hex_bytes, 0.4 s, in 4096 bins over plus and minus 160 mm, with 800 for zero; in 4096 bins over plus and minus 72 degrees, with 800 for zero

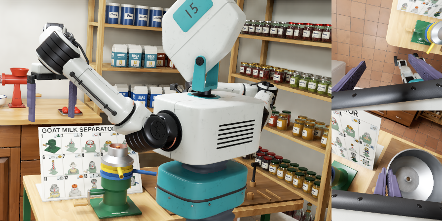R 46 468 1820, -33 87 37, 76 1 65, 6. L -336 321 1371, 0 100 0, 73 0 69, 128. Base. Camera 1530, 2 20 98, 100 -8 0

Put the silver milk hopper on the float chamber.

83A37365D82F7FD7AAFFF800800800800800800000800800800
